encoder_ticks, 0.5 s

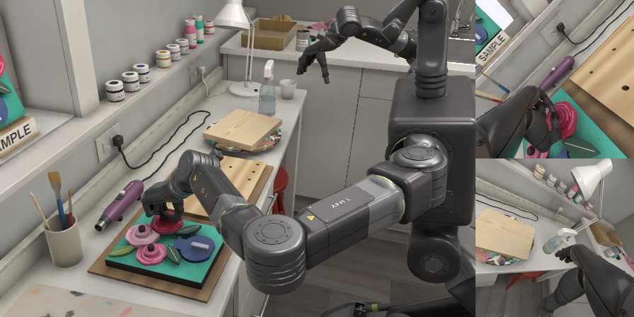R joints 94 95 -57 125 -105 92 -124, 390 -447 984, 0 1 -100, 88 -48 0, 96, tips 15 -12 123, 21 106 124, 4 106 125, -13 107 122, -28 104 102. L joints 90 56 -85 102 57 -57 45, 592 243 824, 6 -1 -100, -98 17 -6, 4, tips 17 -33 106, 18 -59 108, 6 -45 62, -10 -43 56, -22 -42 51. Torso joints 181. Base. Camera 129 1005 1500, 30 -81 -50, -94 -34 1
3119,3125,1394,3475,852,3095,635,96,15,-12,123,21,106,124,4,106,125,-13,107,122,-28,104,102,3074,2683,1083,3211,2696,1396,2560,4,17,-33,106,18,-59,108,6,-45,62,-10,-43,56,-22,-42,51,181,0,0,2048

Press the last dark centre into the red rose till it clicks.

3118,3125,1393,3475,851,3095,636,96,15,-12,123,21,106,124,4,106,125,-13,107,122,-28,104,102,3078,2682,1064,3209,2691,1409,2568,0,17,-41,102,20,-49,103,6,-45,62,-10,-43,56,-22,-42,51,182,0,0,2048
